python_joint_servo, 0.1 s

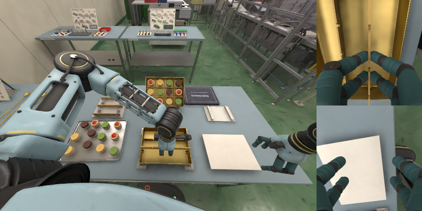R joints 85 94 -90 129 87 -86 -150, 347 -363 972, 0 0 -100, -100 -8 0, 70, tips 19 -43 131, 19 43 131, -19 43 131, -19 -43 131. L joints 99 23 -111 127 86 -71 117, 294 30 929, 0 0 -100, -97 -23 0, 0, tips 19 7 130, 19 -7 130, -19 -7 131, -19 7 131. Torso joints 730. Base. Head 15 50. Camera 127 18 1426, 62 17 -77, 26 -97 0
right.servo_j([1.491, 1.641, -1.579, 2.247, 1.520, -1.497, -2.618])
right.gripper.move(0.070)
right.move_thumb(0.019, -0.043, 0.131)
right.move_index(0.019, 0.043, 0.131)
right.move_middle(-0.019, 0.043, 0.131)
right.move_ring(-0.019, -0.043, 0.131)
left.servo_j([1.731, 0.394, -1.935, 2.217, 1.507, -1.240, 2.038])
left.gripper.move(0.000)
left.move_thumb(0.019, 0.007, 0.130)
left.move_index(0.019, -0.007, 0.130)
left.move_middle(-0.019, -0.007, 0.131)
left.move_ring(-0.019, 0.007, 0.131)
torso.move(0.730)
base.move(0.000, 0.000, 0.000)
head.move(0.259, 0.872)

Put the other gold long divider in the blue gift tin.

right.gripper.move(0.069)
right.move_thumb(0.019, -0.043, 0.130)
left.servo_j([1.717, 0.388, -1.950, 2.210, 1.486, -1.230, 2.043])
left.move_thumb(0.019, -0.005, 0.124)
left.move_index(0.019, 0.010, 0.122)
left.move_middle(-0.019, 0.011, 0.120)
left.move_ring(-0.019, -0.010, 0.122)
